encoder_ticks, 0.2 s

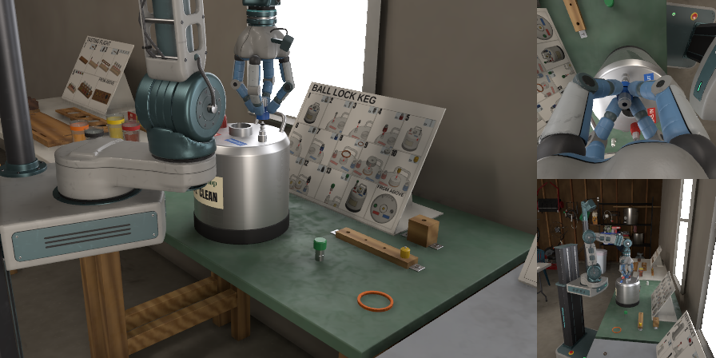R joints 38 -74 -13 121 0 72 -104, 401 52 292, 0 0 -100, -77 64 0, 17, tips 0 -20 156, 17 0 157, 0 16 157, -19 0 157. Torso joints 592. Base. Camera -64 -1020 554, 39 86 -34, 91 -41 1
2478,1207,1903,3423,2048,2867,863,17,0,-20,156,17,0,157,0,16,157,-19,0,157,592,0,0,2048

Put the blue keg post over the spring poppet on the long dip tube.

2479,1203,1912,3451,2048,2829,866,3,0,-7,150,-4,-2,146,-1,-4,146,4,-2,144,592,0,0,2048
